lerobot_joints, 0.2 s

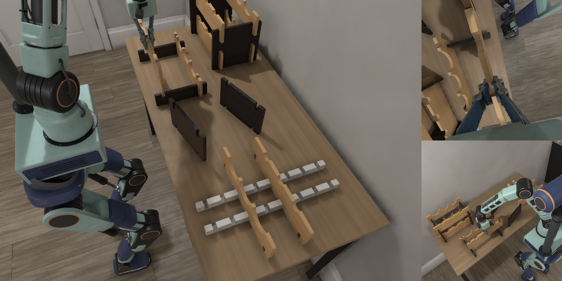R joints -51 26 -2 105 1 49 138, 341 356 938, 0 -1 -100, -100 0 0, 11. Torso joints 342. Base. Camera 205 -662 1642, 22 56 -80, 93 -36 1
{"j1.pos": -50.5, "j2.pos": 26.1, "j3.pos": -1.9, "j4.pos": 105.4, "j5.pos": 0.9, "j6.pos": 48.8, "j7.pos": 138.1, "grip.pos": 8, "t1.pos": 341.9, "forward.pos": 0.0, "left.pos": 0.0, "turn_left.pos": 0.0}

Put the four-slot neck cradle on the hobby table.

{"j1.pos": -51.0, "j2.pos": 29.7, "j3.pos": -1.8, "j4.pos": 106.0, "j5.pos": 1.2, "j6.pos": 44.2, "j7.pos": 138.5, "grip.pos": 0, "t1.pos": 342.0, "forward.pos": -0.1, "left.pos": -0.1, "turn_left.pos": 0.0}
